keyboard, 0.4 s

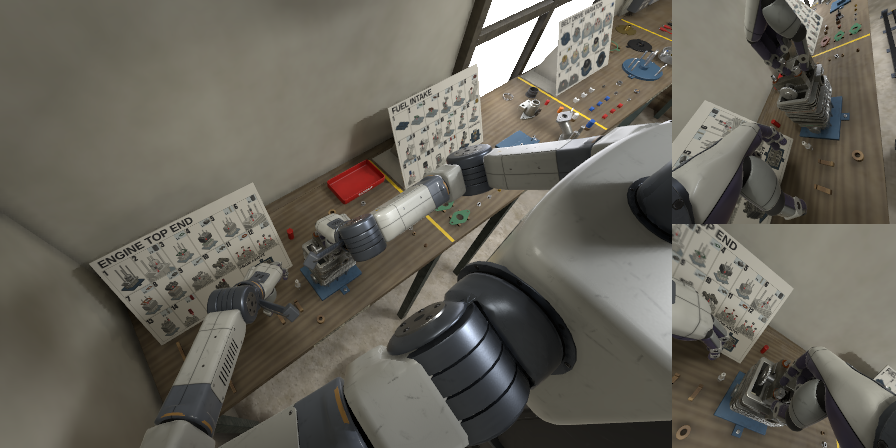R -19 723 391, -1 100 0, -51 0 86, 12, tips 14 27 124, 15 66 125, 6 43 66, -10 42 58, -22 41 53. L -152 781 296, 0 100 0, -22 0 -98, 81, tips 15 2 124, 24 -95 125, 6 -95 125, -10 -40 66, -22 -39 59. Base. Camera 950, 0 84 54, 100 0 0

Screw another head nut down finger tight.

R> d1 r1 w1 q9 x1 index 0 -1 0 middle 0 0 4 ring 0 -1 5 little 0 0 4
